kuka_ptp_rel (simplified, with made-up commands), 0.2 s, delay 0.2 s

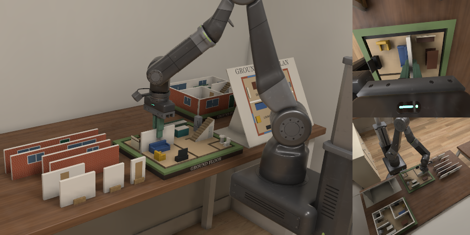R joints -41 32 100 0 48 -48, 418 228 879, 0 0 -100, 100 -1 0, 7. Torso joints 410. Base. Camera -667 1121 1460, 70 -63 -35, -65 -76 6

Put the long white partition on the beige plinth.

GRIP(22.4)
